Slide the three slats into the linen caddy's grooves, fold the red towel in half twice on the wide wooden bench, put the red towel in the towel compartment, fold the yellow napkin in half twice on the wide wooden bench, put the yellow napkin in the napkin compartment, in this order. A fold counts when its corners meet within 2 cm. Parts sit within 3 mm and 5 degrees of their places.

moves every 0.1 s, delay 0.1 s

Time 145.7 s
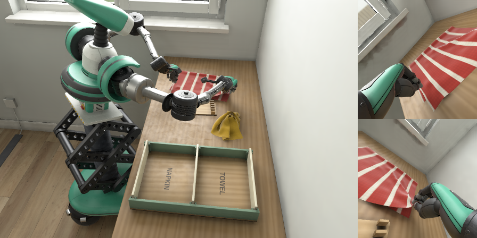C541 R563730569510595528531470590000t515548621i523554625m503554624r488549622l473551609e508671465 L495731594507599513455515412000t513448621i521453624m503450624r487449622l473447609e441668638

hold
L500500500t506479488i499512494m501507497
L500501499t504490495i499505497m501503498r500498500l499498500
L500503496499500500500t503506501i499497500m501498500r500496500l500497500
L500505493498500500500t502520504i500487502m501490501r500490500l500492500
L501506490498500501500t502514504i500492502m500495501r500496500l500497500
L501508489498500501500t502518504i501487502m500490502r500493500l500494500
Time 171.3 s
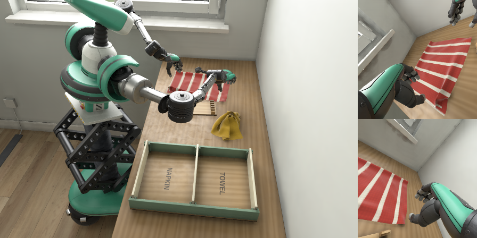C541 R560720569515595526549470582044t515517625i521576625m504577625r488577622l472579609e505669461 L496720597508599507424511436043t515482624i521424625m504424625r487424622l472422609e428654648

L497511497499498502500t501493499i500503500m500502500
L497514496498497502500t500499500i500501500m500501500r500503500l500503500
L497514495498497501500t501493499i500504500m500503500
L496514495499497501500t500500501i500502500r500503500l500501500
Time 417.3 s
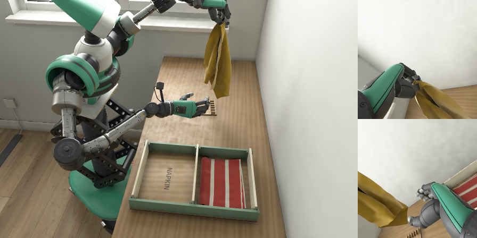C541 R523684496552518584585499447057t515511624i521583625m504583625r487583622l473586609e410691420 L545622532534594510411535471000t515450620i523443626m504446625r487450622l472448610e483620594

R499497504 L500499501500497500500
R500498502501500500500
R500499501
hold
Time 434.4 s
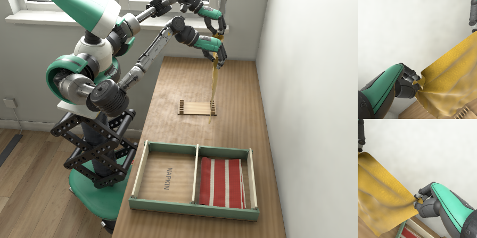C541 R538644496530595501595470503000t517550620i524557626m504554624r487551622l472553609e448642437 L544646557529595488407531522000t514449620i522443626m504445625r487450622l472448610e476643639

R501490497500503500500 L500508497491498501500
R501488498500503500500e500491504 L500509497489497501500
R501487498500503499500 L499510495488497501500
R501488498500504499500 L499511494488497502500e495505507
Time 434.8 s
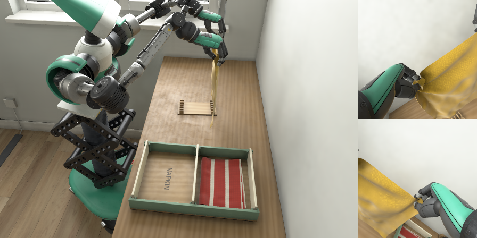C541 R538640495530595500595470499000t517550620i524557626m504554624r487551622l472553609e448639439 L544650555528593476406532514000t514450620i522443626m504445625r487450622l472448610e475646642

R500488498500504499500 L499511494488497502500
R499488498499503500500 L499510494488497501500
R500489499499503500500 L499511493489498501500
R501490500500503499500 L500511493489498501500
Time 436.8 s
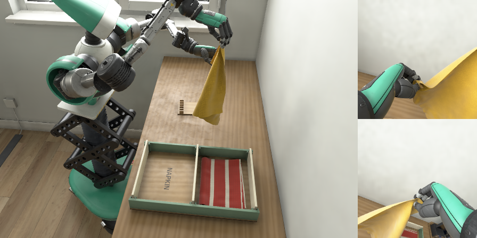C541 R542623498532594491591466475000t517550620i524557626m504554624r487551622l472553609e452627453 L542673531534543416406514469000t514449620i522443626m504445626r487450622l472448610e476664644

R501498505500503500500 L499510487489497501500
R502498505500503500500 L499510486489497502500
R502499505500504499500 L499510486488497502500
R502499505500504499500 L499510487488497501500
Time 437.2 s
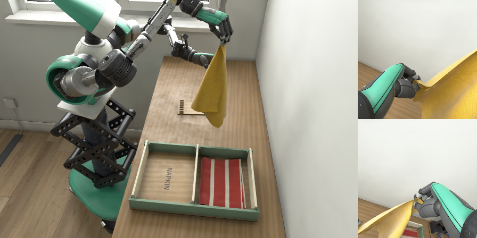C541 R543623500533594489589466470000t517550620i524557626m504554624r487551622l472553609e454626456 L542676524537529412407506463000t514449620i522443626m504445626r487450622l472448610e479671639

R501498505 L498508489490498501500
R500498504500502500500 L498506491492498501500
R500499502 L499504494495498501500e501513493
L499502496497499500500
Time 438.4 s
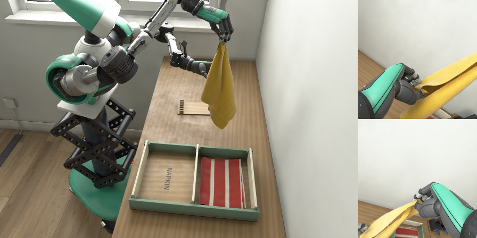C541 R543622502532594489588466468000t517550620i524557626m504554624r487551622l472553609e454625459 L542679521539519410408501460018t515470624i521437625m504437625r487437622l472435610e481678635

Lt500507500i500492500m500492500r500491500l500491500e499505500
L500499501t500503500i500497500m500497500r500496500l500496500
L498501503t500506500i500494500m500494500r500493500l500493500e497507502
L497501505t500502500i500498500m500498500r500498500l500498500
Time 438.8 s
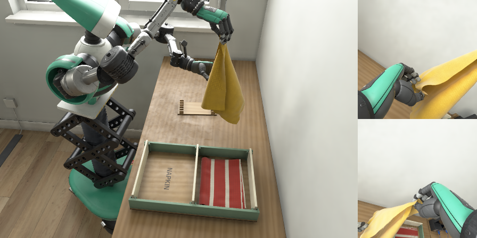C541 R543622502532594489588466468000t517550620i524557626m504554624r487551622l472553609e454625459 L541679521539520410408501460030t515476624i521431625m504430625r487430622l472428610e480680635

L497503508t500508500i500492500m500492500r500492500l500493500e493507507
L496503511t500511500i500489500m500489500r500489500l500489500
L495505513l500491500e489507511
L494505513l500494499
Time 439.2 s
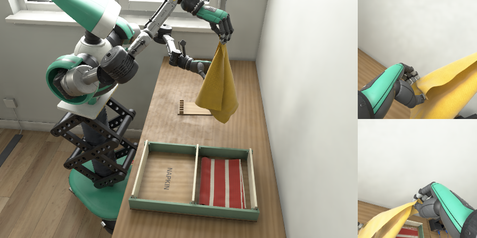C541 R543622502532594489588466468000t517550620i524557626m504554624r487551622l472553609e454625459 L540681526539520410408501460051t515486624i521420625m504419625r487419622l472417610e477682639

L495504512
L496502510e490502509
L497502507
L497502505e494504504
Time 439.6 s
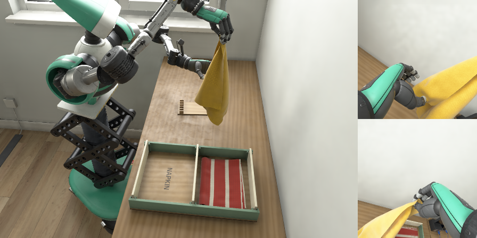C541 R543622502532594489588466468000t517550620i524557626m504554624r487551622l472553609e454625459 L538682530539519410408501460054t515487624i521419625m504419625r487418622l472416609e472683643

hold
hold
hold
hold
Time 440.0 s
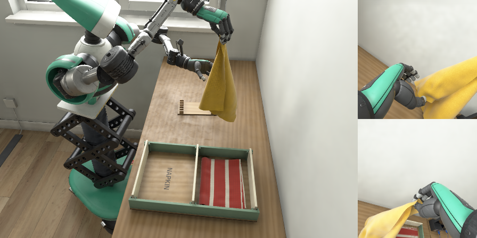C541 R543622502532594489588466468000t517550620i524557626m504554624r487551622l472553609e454625459 L538682531539519410408501460054t515487624i521419625m504419625r487418622l472416609e472684643

hold
hold
hold
hold
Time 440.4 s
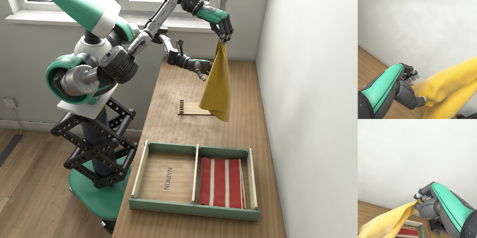C541 R543622502532594489588466468000t517550620i524557626m504554624r487551622l472553609e454625459 L538682531539519410408501460054t515487624i521419625m504419625r487418622l472416609e472684643

hold
hold
hold
hold
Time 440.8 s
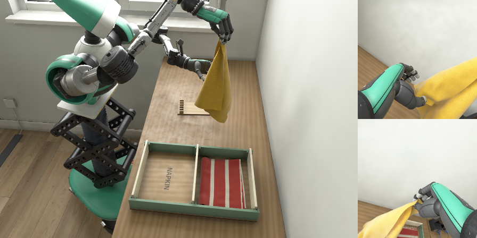C541 R543622502532594489588466468000t517550620i524557626m504554624r487551622l472553609e454625459 L538682530539519410408501460054t515487624i521419625m504419625r487418622l472416609e472684643

hold
hold
hold
hold
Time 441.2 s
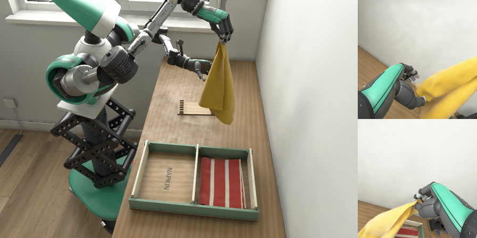C541 R543622502532594489588466468000t517550620i524557626m504554624r487551622l472553609e454625459 L538682530539519410408501460054t515487624i521419625m504419625r487418622l472416609e472684643

hold
hold
hold
hold
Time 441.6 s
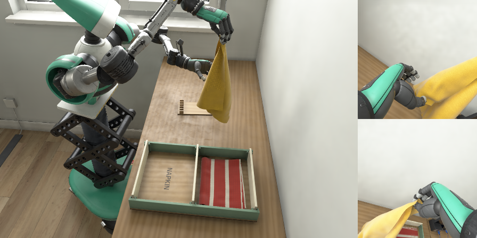C541 R543622502532594489588466468000t517550620i524557626m504554624r487551622l472553609e454625459 L538682530539519410408501460054t515487624i521419625m504419625r487418622l472416609e472684643

hold
hold
hold
hold
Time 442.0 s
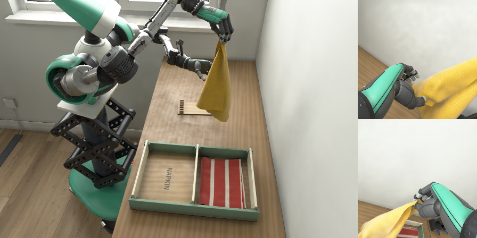C541 R543622502532594489588466468000t517550620i524557626m504554624r487551622l472553609e454625459 L538682530539519410408501460054t515487624i521419625m504419625r487418622l472416609e472684643

hold
hold
hold
hold
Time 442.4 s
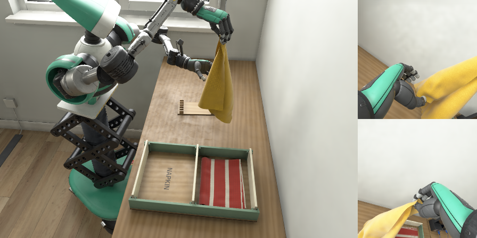C541 R543622502532594489588466468000t517550620i524557626m504554624r487551622l472553609e454625459 L538682530539519410408501460054t515487624i521419625m504419625r487418622l472416609e472684643

hold
hold
hold
hold
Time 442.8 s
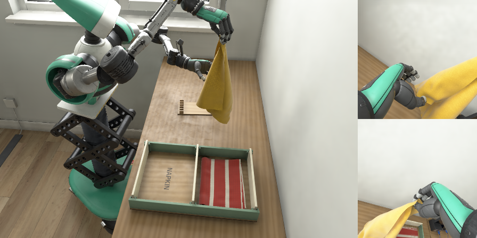C541 R543622502532594489588466468000t517550620i524557626m504554624r487551622l472553609e454625459 L538682530539519410408501460054t515487624i521419625m504419625r487418622l472416609e472684643

hold
hold
hold
hold
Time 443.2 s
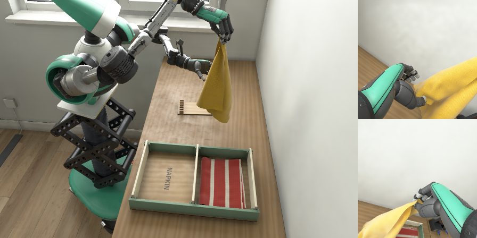C541 R543622502532594489588466468000t517550620i524557626m504554624r487551622l472553609e454625459 L538682530539519410408501460054t515487624i521419625m504419625r487418622l472416609e472684643

hold
hold
hold
hold
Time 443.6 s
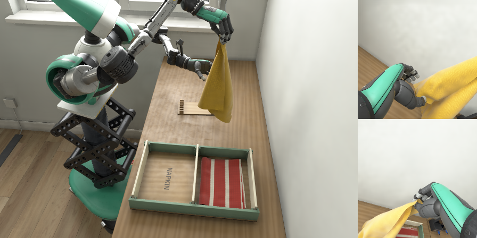C541 R543622502532594489588466468000t517550620i524557626m504554624r487551622l472553609e454625459 L538682530539519410408501460054t515487624i521419625m504419625r487418622l472416609e472684643

hold
hold
hold
hold
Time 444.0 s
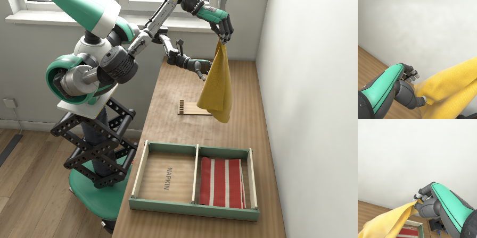C541 R543622502532594489588466468000t517550620i524557626m504554624r487551622l472553609e454625459 L538682530539519410408501460054t515487624i521419625m504419625r487418622l472416609e472684643

hold
hold
hold
hold
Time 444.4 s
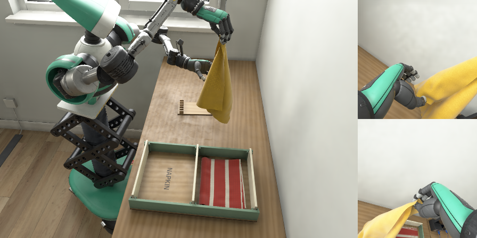C541 R543622502532594489588466468000t517550620i524557626m504554624r487551622l472553609e454625459 L538682530539519410408501460054t515487624i521419625m504419625r487418622l472416609e472684643

hold
hold
hold
hold
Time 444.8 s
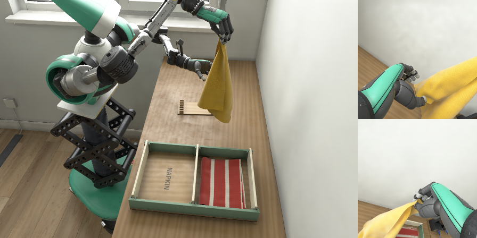C541 R543622502532594489588466468000t517550620i524557626m504554624r487551622l472553609e454625459 L538682530539519410408501460054t515487624i521419625m504419625r487418622l472416609e472684643

hold
hold
hold
hold
hold
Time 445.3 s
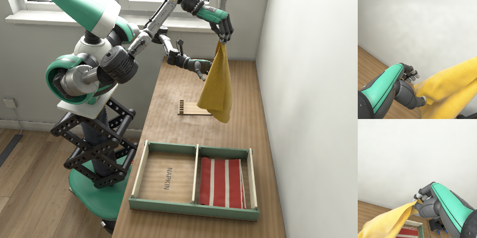C541 R543622502532594489588466468000t517550620i524557626m504554624r487551622l472553609e454625459 L538682530539519410408501460054t515487624i521419625m504419625r487418622l472416609e472684643

hold
hold
hold
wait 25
R500500500500502500500 L499500501500499500500
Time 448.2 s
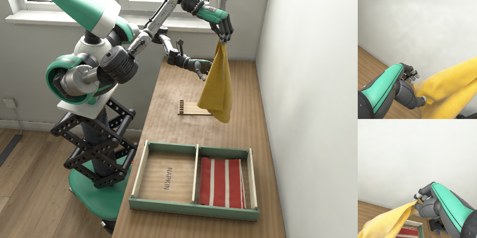C541 R543622502532594489588466468000t517550620i524557626m504554624r487551622l472553609e454625459 L538682530539519410408501460054t515487624i521419625m504419625r487418622l472416609e472684643

R500501500499503500500 L497501501500497500500r500501500l500501500
R499501500499504499500 L495501501499494500500
R499501500500506499500 L494502501499491500500t500499500i500501500m500501500
R499502500500508499500 L493502501499488500500e505518486
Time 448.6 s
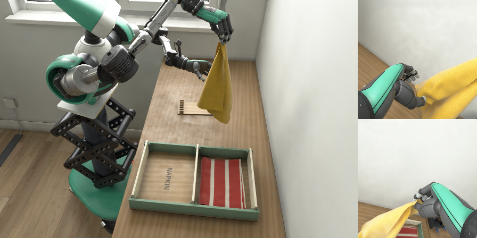C541 R543623502532594486586465462000t517550620i524557626m504554624r487551622l472553609e455625460 L536683531546519413412500453053t515487624i521419625m504419625r487419622l472417609e472687642

R500503500499508499500 L491503501500487499500m501500500l500501500e504525482
R500503501499508500500 L491504501500487499500m500501500e502528479
R500503502499509500500 L491503500499486499500t500499500m501500500r500501500e501528476
R500504501499509499500 L492503501499486500500m500501500
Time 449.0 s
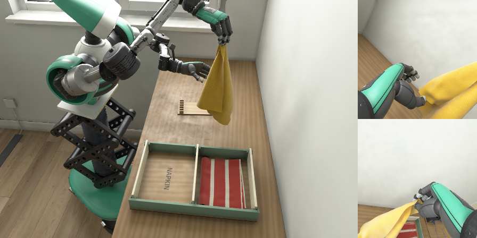C541 R543625502531593480579464451000t517550620i524557626m504554624r487551622l472553609e456624465 L533684532565518426424501434052t515486624i521420625m504420625r487419622l472418609e474698633

R500503500499509499500 L492503501499486500500l500501500
R500504500499509499500 L493504499499486499500t500495500i500502500m500501500r500501500e501522472
R500503501499509499500 L495504498499487499500t500499500m500502500e497526469
R500503501500509500500 L497504497499487499500t500496500i500502500m500501500e495525467
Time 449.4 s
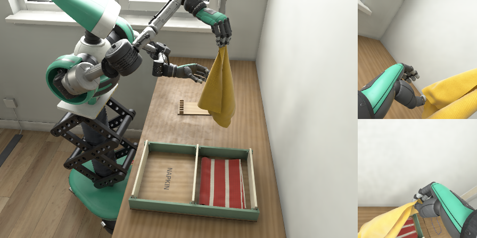C541 R543626502529593476571462441000t517550620i524557626m504554624r487551622l472553609e457623469 L531686533578516440439500421048t515484624i521421625m504421625r487420622l472418609e474707621

R500504501500509500500 L499504496499486499500t500501500m500501500r500501500l500501500e495522465
R500504501499509499500 L499503495500486500500e493520464
R500504501499509499500 L499503495500486500500t500501500r500502500l500501500e492518465
R500503501499509499500 L499504496499487499500m500501500e491516467
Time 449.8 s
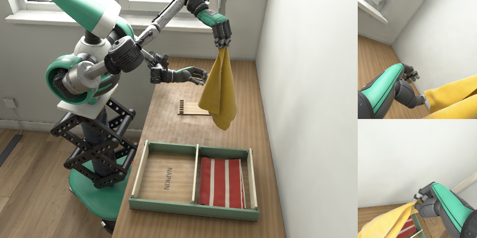C541 R543628502527592472564461433000t517550620i524557626m504554624r487551622l472553609e458623475 L531687532588516455454500411047t515484624i521422625m504421625r487421622l472419609e471715606

R500503501499509499500 L499504496499487499500m499500500l500501500e490514468
R500503500499509500500 L499504495500486500500t500496500i500502500m500501500e489512467
R500503500499509499500e500497514 L499503495500486499500t500499500m500502500r500501500l500501500e488509467
R500503500499508499500 L499504495500488499500t500496500i500502500e487509471
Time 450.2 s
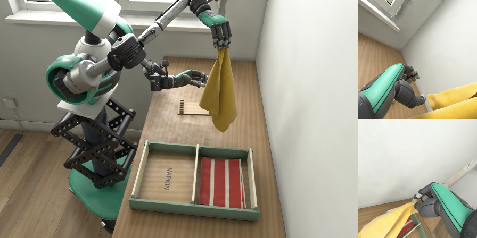C541 R543629502523592467554460426000t517550620i524557626m504554624r487551622l472553609e459623481 L531689530595515474473500404044t515482624i521423625m504422625r487422622l472420609e467721592

R499502500500506499500 L499503496500490500500t500501500m500501500e488507475
R500502501500504500500 L500502498499493500500e490505482
R500501500500503500500 L500501499499496499500
L500500500500498500500i500499500e496502494
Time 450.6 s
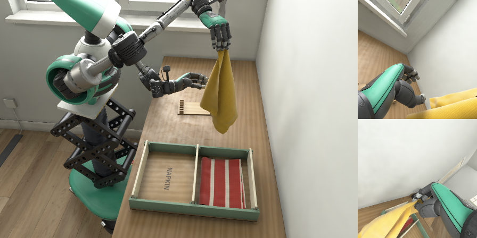C541 R543630502522591466548459422000t517550620i524557626m504554624r487551622l472553609e460624484 L531690530598514484484500401044t515483624i521424625m504424625r487423622l472420609e463723584

L500500500
hold
hold
hold
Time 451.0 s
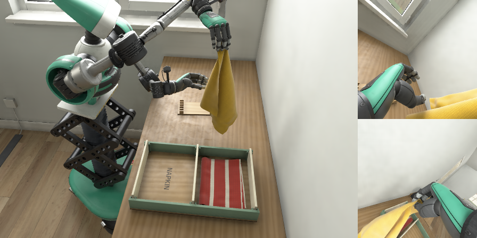C541 R543630502522591466548459422000t517550620i524557626m504554624r487551622l472553609e460624484 L531690530598515485485500401044t515483624i521423625m504424625r487423622l472420609e462723583

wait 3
L500499499t500499500l500501500
L501499498e495502495
L502500495i500501500m500501500
L503500493i500501500m499500500r500501500l500501500
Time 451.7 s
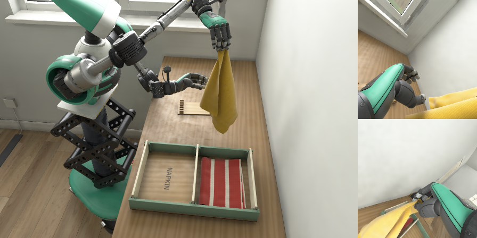C541 R543630502522591466548459422000t517550620i524557626m504554624r487551622l472553609e460624484 L532690528598515485485500401043t515482624i521424625m504424625r487423622l472421609e461724582

L504499491500501499500t500496500i500502500m500501500
L505500490t500499500m500501500r500502500
L505501490t500496500i500502500
L505501490t500501500i501500500m500499500l500501500
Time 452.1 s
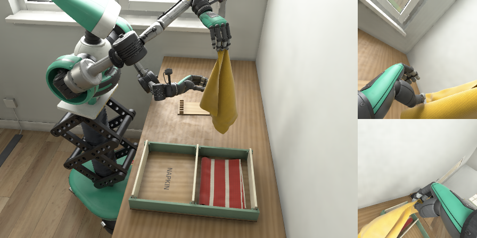C541 R543630502522591466548459422000t517550620i524557626m504554624r487551622l472553609e460624484 L534691524598514484484500401039t515480624i521426625m504425625r487425622l472422609e462722578

L505501490500501500500i500501500m500501500e505495494
L506501490t500501500m500499500r500501500l500502500
L508501491m500502500e509492497
L508500493t500499500
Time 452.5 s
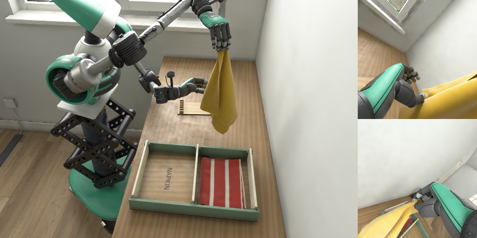C541 R543630502522591466548459422000t517550620i524557626m504554624r487551622l472553609e460624484 L537691520598514484483500401040t515481624i521426625m504425625r487426622l472424609e464720576

L508500494t500496500i500502500m500501500r500505500l500505500
L507500495t500499500i500501500m500501500r500500499l500500501e505496497
L504499497l500499500
L503500499i500499500r500498500e507496502
